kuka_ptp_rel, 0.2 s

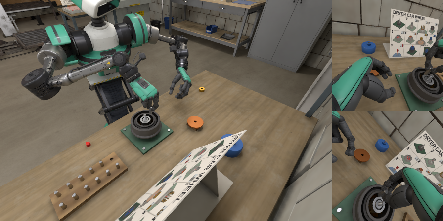R joints 90 27 -70 96 60 -79 40, 563 3 1012, -1 -1 -100, 91 42 -1, 2, tips 15 37 124, 24 55 126, 6 54 125, -10 43 56, -22 42 51. L joints 37 66 -28 122 65 -46 71, 525 157 992, 13 -73 -67, -98 -17 0, 28, tips 15 -25 124, 24 -68 125, 6 -68 125, -10 -41 66, -22 -40 60. Torso joints 229. Base. Camera 1032 -234 1471, -61 41 -68, 56 83 0

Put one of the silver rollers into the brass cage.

R: PTP_REL {A1 -1.27, A2 0.21, A3 -0.60, A4 0.50, A5 -1.41, A6 1.03, A7 0.56}
R: GRIP(0.0)
L: PTP_REL {A1 -0.13, A2 0.16, A3 0.08, A4 -0.03, A5 0.19, A6 0.18, A7 -0.11}
L: GRIP(28.1)
